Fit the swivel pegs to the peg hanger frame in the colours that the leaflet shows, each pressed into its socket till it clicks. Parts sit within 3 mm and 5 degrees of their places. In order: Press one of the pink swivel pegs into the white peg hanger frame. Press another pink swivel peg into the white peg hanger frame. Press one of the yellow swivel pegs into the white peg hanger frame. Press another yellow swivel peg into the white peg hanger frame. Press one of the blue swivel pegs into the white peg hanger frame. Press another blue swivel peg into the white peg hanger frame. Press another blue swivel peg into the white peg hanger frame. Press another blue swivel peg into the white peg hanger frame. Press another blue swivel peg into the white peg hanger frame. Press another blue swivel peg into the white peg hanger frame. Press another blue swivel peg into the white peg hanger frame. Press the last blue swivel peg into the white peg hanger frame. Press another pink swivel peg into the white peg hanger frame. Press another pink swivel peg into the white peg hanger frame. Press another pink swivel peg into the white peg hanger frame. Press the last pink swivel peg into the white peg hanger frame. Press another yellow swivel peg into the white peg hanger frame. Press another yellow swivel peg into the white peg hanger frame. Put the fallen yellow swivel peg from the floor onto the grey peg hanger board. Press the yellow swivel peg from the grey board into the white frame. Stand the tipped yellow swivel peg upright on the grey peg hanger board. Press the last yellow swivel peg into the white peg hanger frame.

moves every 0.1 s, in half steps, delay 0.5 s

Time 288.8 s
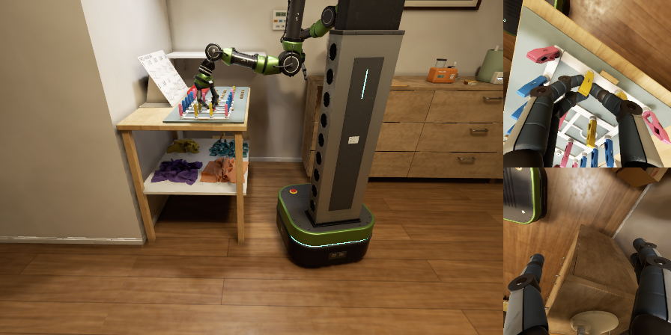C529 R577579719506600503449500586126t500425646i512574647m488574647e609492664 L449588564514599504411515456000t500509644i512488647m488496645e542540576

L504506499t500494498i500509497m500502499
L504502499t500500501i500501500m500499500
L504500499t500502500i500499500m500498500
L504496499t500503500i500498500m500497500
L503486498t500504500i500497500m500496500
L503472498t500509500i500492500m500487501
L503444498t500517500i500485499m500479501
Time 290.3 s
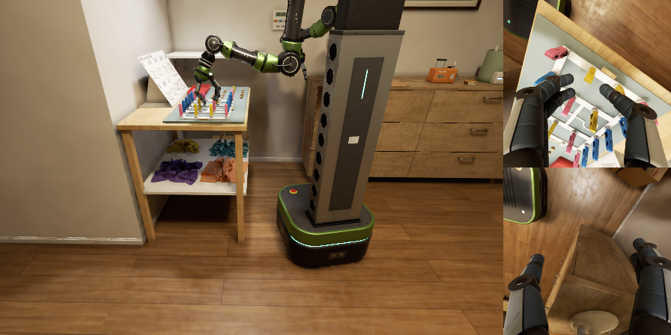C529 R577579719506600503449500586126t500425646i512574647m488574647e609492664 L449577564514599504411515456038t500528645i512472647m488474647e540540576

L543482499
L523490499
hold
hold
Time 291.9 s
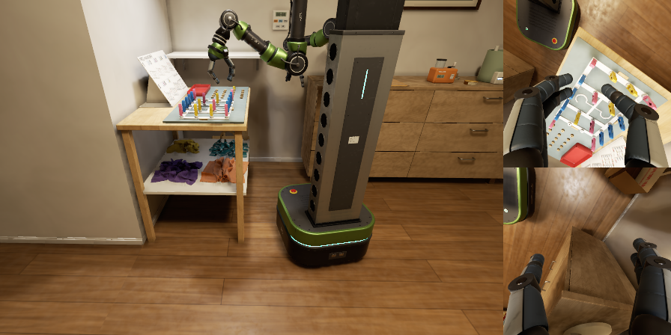C529 R569590710499598518440485579126t500425646i512574647m488574647e613514646 L466556564515599504411515456042t500530645i512471647m488471647e549540577

R523476389530476518500
R532460388530478518500
R540448390528478520500
R546438398525480519500
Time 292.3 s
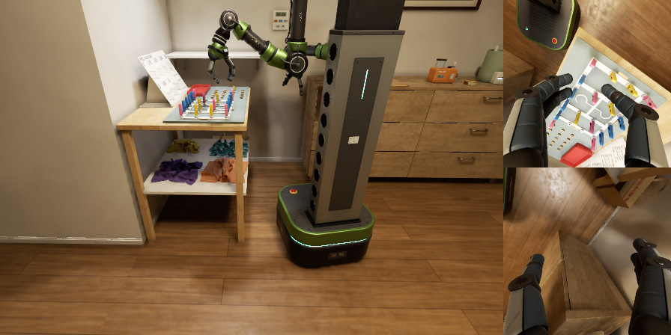C529 R566596698489594533433469568126t500425646i512574647m488574647e620527630 L466556564515599504411515456042t500530645i512471647m488471647e549540577

R548434411523482516500
R542442430519486514500
R531454450514490510500
R520472472507494507500
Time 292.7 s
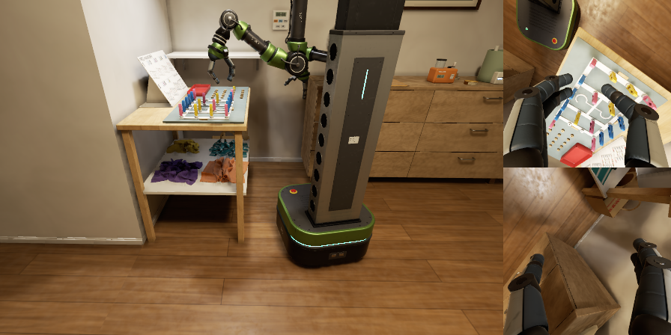C529 R569592678473584547429450549126t500425646i512574647m488574647e642539605 L466556564515599504411515456042t500530645i512471647m488471647e549540577

hold
hold
R502498499
hold
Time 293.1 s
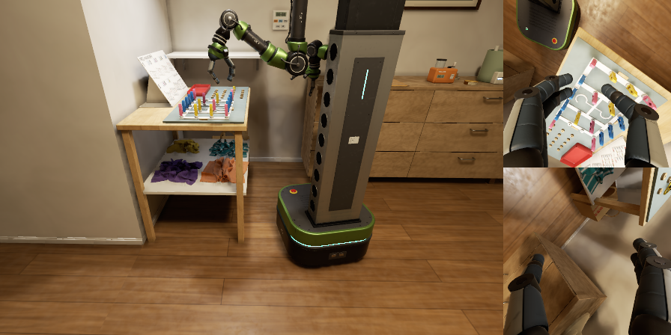C529 R576582664461575554430438535126t500425646i512574647m488574647e658540593 L466556564515599504411515456042t500530645i512471647m488471647e548540577

hold
hold
hold
R503500498
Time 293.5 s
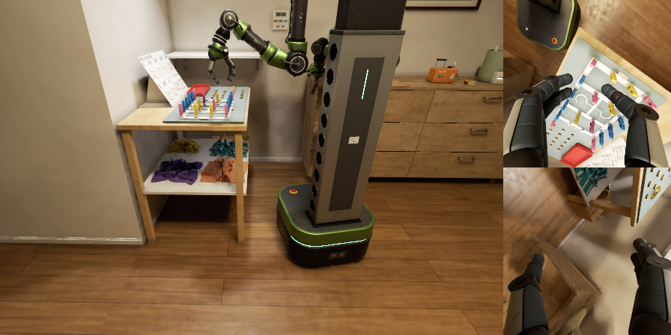C529 R577579662458573554431436533126t500425646i512574647m488574647e661540592 L466556564515599504411515456042t500530645i512471647m488471647e548540577

hold
hold
R502498499
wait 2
B498501500
B491502501
B482505503
B472508505
R500496490 B462510507
B454512508
B448514509
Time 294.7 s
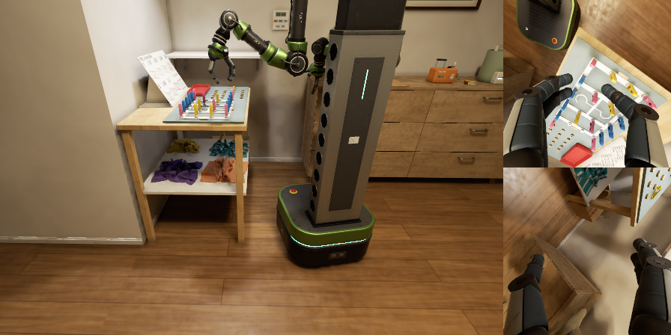C529 R577579661458573554431436533126t500425646i512574647m488574647e661540590 L466556564515599504411515456042t500530645i512471647m488471647e548540575

L502500499 B443515509
B438516510
B435516511
B434517512
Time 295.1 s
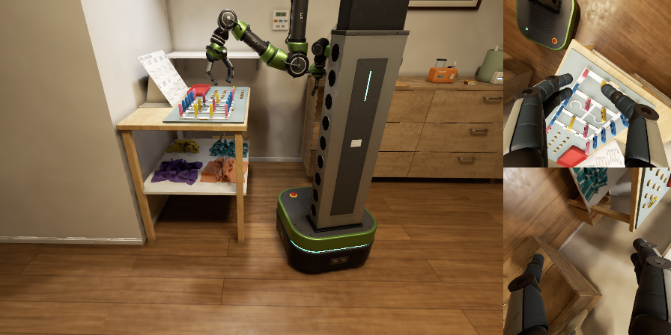C529 R575579647457573554430436532126t500425646i512574647m488574647e659540575 L465556547515599504412515455042t500530645i512471647m488471647e547540559

B434517512
B436517511
B439516510
B444515510
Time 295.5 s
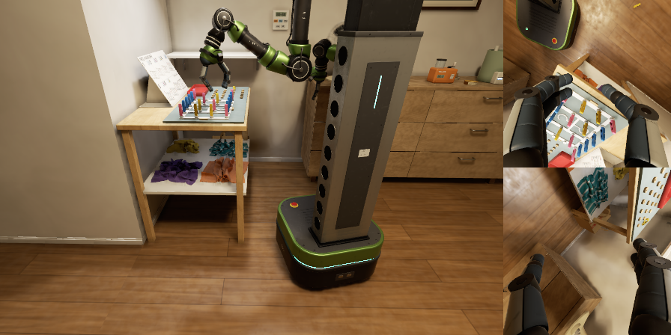C529 R571579623456573553429436530126t500425646i512574647m488574647e657540557 L464556521514599504413515453042t500530645i512471647m488471647e546540538

B449513509
B456511507
B465509506
B474507505
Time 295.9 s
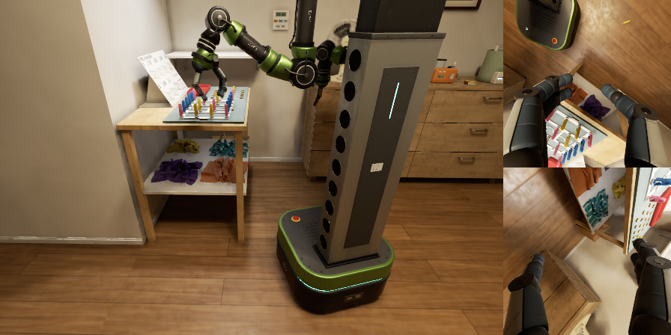C529 R567579592454573551428436527126t500425646i512574647m488574647e655540529 L464556487514599505415515450042t500530645i512471647m488471647e545540506

B483505503
B492503502
B498505508
B498514521
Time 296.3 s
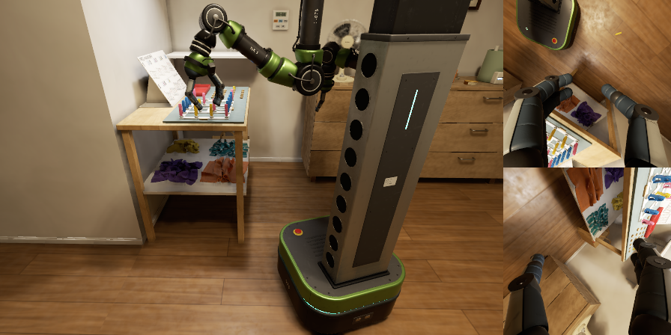C529 R564579566453573550428436525126t500425646i512574647m488574647e655540504 L464556457514599506416515447042t500530645i512471647m488471647e545540478

B494525538
B491534552
B489541562
B488545567
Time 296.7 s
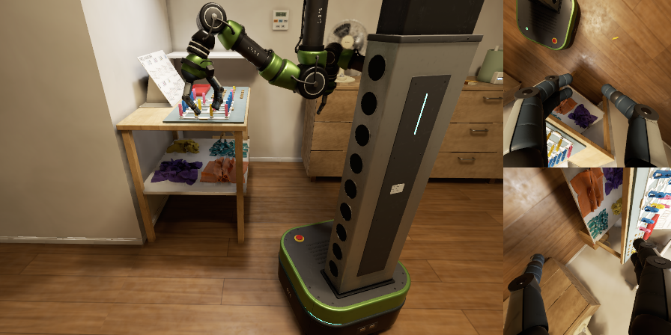C529 R563579559452573549427436524126t500425646i512574647m488574647e654540500 L464556449514599506417515446042t500530645i512471647m488471647e544540472

B488544568
B489541565
B490536556
B493528544
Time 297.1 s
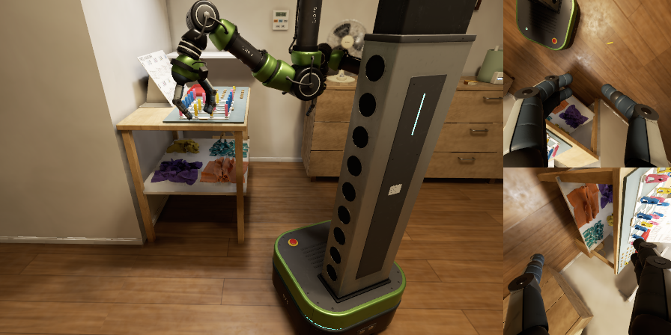C529 R547579551447573544425436517126t500425646i512574647m488574647e643540501 L459555432513599506423514438042t500530645i512471647m488471647e536540462

B496518529
hold
hold
hold
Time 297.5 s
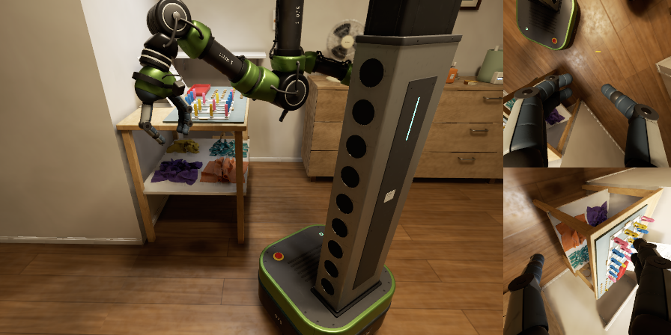C529 R514579527440573533423436501126t500425646i512574647m488574647e619540497 L452556392512599510437515424042t500530645i512471647m488471647e522540438

hold
hold
hold
hold
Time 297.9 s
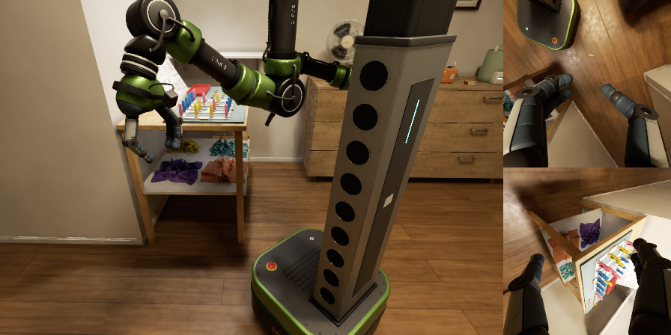C529 R501579513437573527423436494126t500425646i512574647m488574647e609540494 L452556374511599511444515418042t500530645i512471647m488471647e518540427

hold
hold
L497502507502494503500
L490508510507488507500
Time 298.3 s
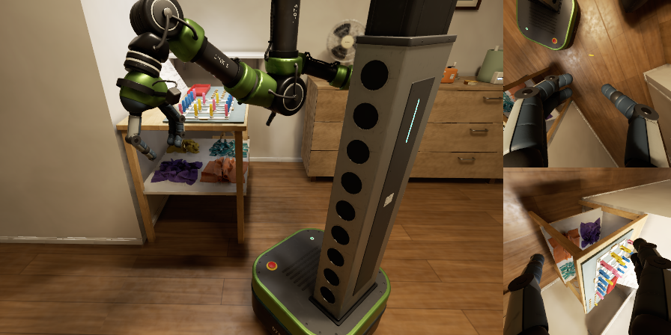C529 R502579515437573527423436495126t500425646i512574647m488574647e609540495 L453556376511599511444515419042t500530645i512471647m488471647e518540427

L478516518515478514500
L468520524520470518500
L464522529524464520500
L462520529525462522500
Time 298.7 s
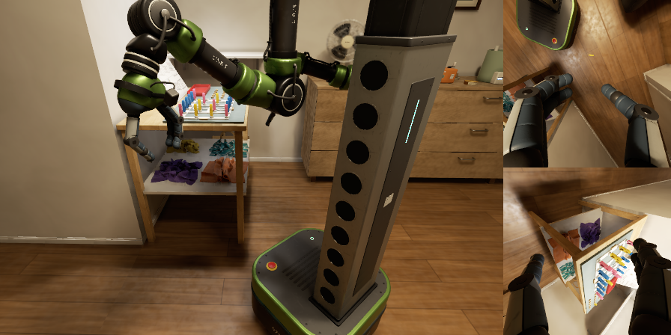C529 R502579515437573527423436495126t500425646i512574647m488574647e609540495 L453556375511599511444515418042t500530645i512471647m488471647e518540427

L462518529525460522500
L460516527526460521500
L461516524525460519500
L461514522525460519500
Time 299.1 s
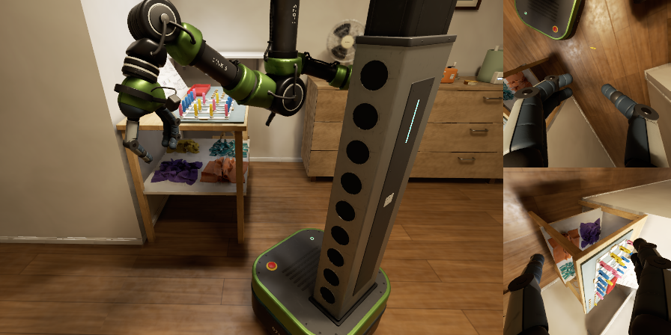C529 R502579515437573527423436495126t500425646i512574647m488574647e609540495 L449558378503598518452517414042t500530645i512471647m488471647e518540427

L463512521526460516500
L462510519527460518500
L464510515526460516500
L466510514526458516500
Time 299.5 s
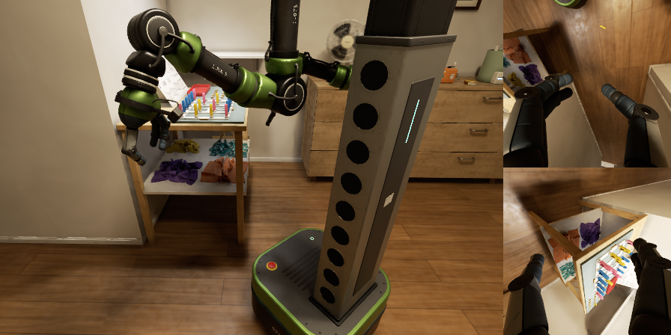C529 R502579515437573527423436495126t500425646i512574647m488574647e609540495 L441562384484594532471526408042t500530645i512471647m488471647e519540428

L466508511527458515500
L466508511527458515500
L467506505526458513500
L469506504526460513500
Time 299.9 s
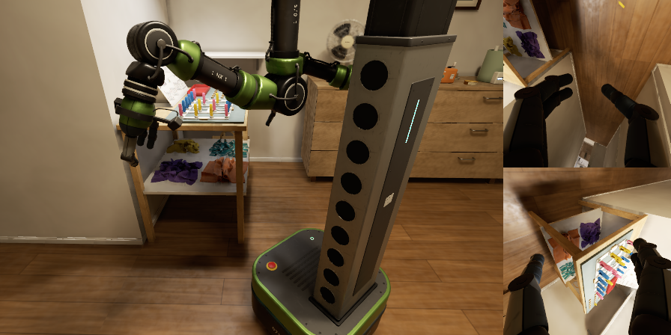C529 R502579515437573527423436495126t500425646i512574647m488574647e609540495 L435564387470587539487536408042t500530645i512471647m488471647e520540428

L470506502527458511500
L471506500527458511500
L474506498527458511500
L476508497527458511500
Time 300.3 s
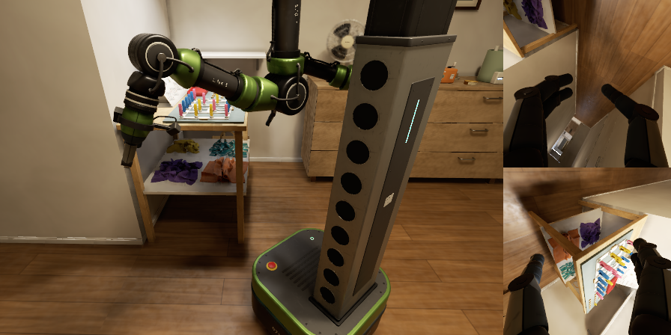C529 R502579515437573527423436495126t500425646i512574647m488574647e609540495 L428565389451576542507551415042t500530645i512471647m488471647e521540429

L478508493527458508500
L480508492527458508500
L480510489527458508500
L482510488527458508500
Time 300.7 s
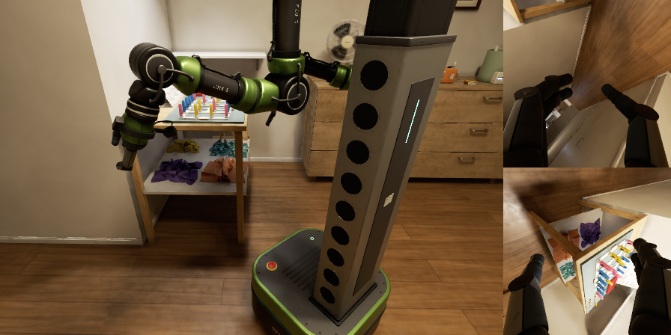C529 R502579515437573527423436495126t500425646i512574647m488574647e609540495 L423566390438568540521563425042t500530645i512471647m488471647e521540429

L485512489528458505500
L488512486528458505500
L490514485528458505500
L491514484528458505500
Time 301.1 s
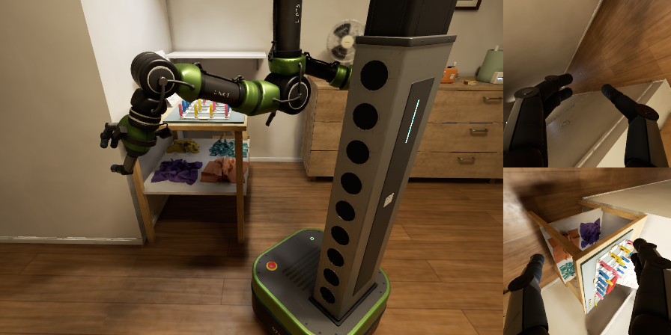C529 R502579515437573527423436495126t500425646i512574647m488574647e609540495 L418568388425557532534576445042t500530645i512471647m488471647e522540430

L493516483528458502500
L495518482528458502500
L499520481528458502500
L500522483528458502500
